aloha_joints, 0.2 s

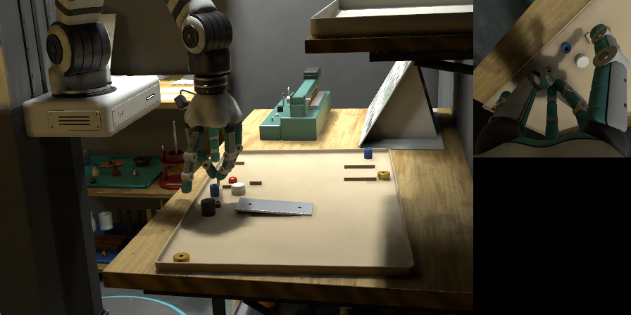R joints 34 19 119 0 42 -33, 435 -248 71, 0 0 -100, 100 -1 0, 1, tips 0 -6 146, 89 -29 145, 6 7 146, -6 8 147, -89 -29 145. Torso joints 563. Base. Camera 762 -1355 438, -24 93 -29, 97 23 -6
[0.586, 0.333, 2.085, 0.002, 0.726, -0.573, 0.00, 0.000, -0.006, 0.146, 0.089, -0.029, 0.145, 0.006, 0.007, 0.146, -0.006, 0.008, 0.147, -0.089, -0.029, 0.145, 0.563, 0.000, 0.000, 0.000]

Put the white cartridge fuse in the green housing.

[0.493, 0.273, 2.160, 0.002, 0.710, -0.479, 0.02, 0.000, 0.012, 0.134, 0.090, -0.029, 0.145, -0.004, -0.006, 0.135, 0.004, -0.005, 0.136, -0.090, -0.029, 0.145, 0.563, 0.000, 0.000, 0.000]
